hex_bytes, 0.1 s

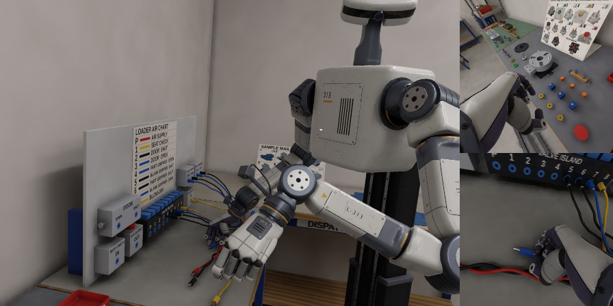R -16 577 1308, -7 92 -39, -81 17 56, 0, tips 18 38 107, 20 54 107, 7 44 73, -10 40 65, -21 39 59. L 16 345 653, -31 93 18, 52 0 86, 18, tips 17 -24 106, 17 -70 107, 6 -44 74, -10 -40 66, -22 -39 60. Base. Camera 574, 1 16 99, 100 -7 0

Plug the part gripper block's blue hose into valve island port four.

8067FA7E7800800800FFF8028147F18037F07F18008017EC8008007EF80C8077E7800800800800800800CE6800800800800800800800800800800800800800800800800800800
